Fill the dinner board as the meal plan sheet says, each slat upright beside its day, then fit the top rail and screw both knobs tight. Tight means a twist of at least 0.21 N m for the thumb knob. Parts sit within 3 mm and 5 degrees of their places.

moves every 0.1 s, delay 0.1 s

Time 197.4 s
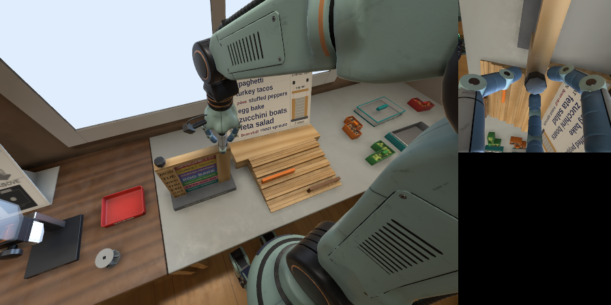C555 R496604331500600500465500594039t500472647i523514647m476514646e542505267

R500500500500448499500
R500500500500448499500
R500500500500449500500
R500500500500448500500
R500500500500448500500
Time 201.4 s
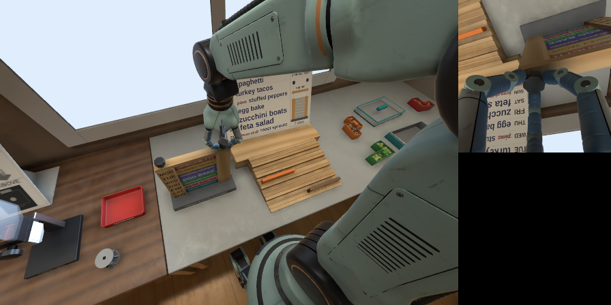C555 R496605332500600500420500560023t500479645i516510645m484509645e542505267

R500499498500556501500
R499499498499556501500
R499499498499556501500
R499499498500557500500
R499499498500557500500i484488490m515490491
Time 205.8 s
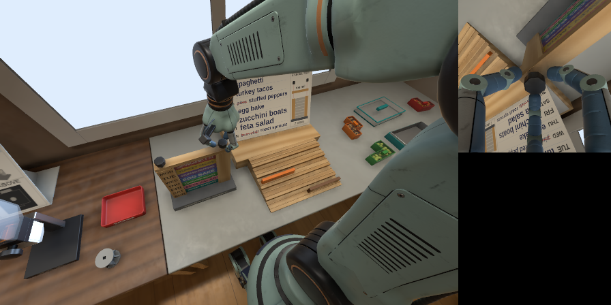C555 R496604331500600500418500557038t500473647i523513646m477514647e542505267

R500500500500445500500
R500500500501444499500
R500500500501445499500
R500500500500445500500
R500500500500445500500
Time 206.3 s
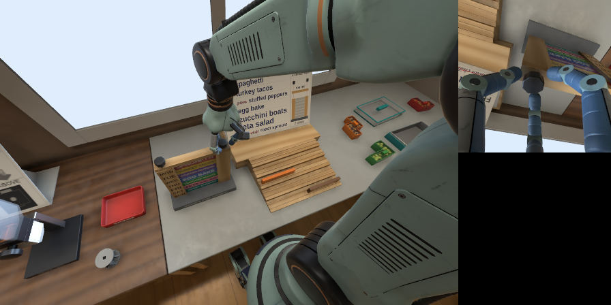C555 R496604331500600500410500457038t500473647i523513646m477514647e542505267

R500500500500445499500
R500500500500445499500
R499500500500445500500
R500500500500445500500
R500500500501445500500
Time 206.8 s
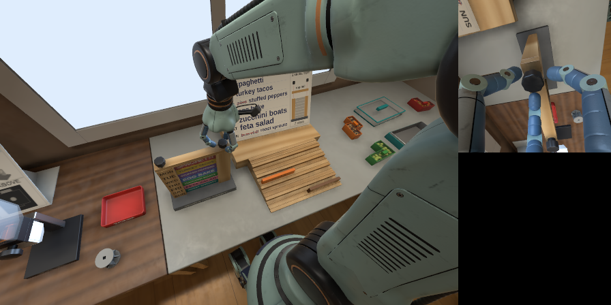C555 R496604331500600500491500400038t500473647i523513646m477514647e542505268

R500500500501448500500
R500500500500468500500
R500500500500488500500
R500500500500498500500
hold
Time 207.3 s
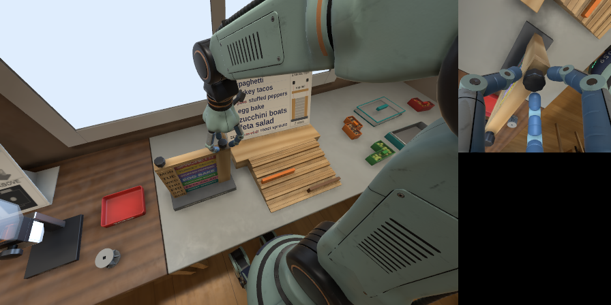C555 R496604331500600500540500409038t500473647i523513646m477514647e542505267

hold
hold
Rt500512500i490495500m510494500
hold
Rt500502499i498499499m503498499
Rt500505496i494496496m505497496
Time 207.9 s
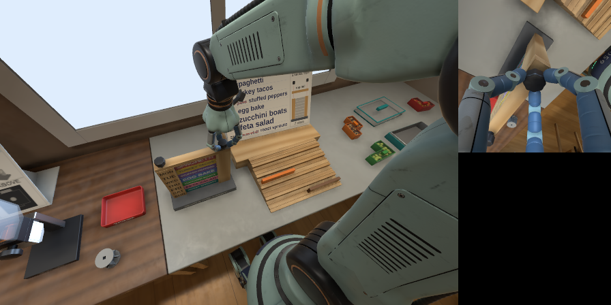C555 R496604331500600500540500408026t500479648i518511647m483510647e542505267

Rt500512493i487491492m512493492
Rt500516492i482489490m516490490
R500499500500513500500t500510495i489493494m509494495
R500499500500535500500t500510496
R500499500500550500500m508494496
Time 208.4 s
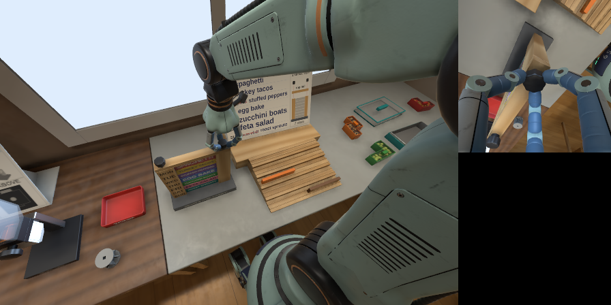C555 R496605331500600500517500401023t500479646i517510645m484509645e542505267

R500499499500554500500t500511495i489492494m509494495
R501499499500555501500t500513494i487491493m511493494
R501499499500556501500t500515493i485490491m513492492
R501499499499556500500m514491492
R501499499499556500500i486489491
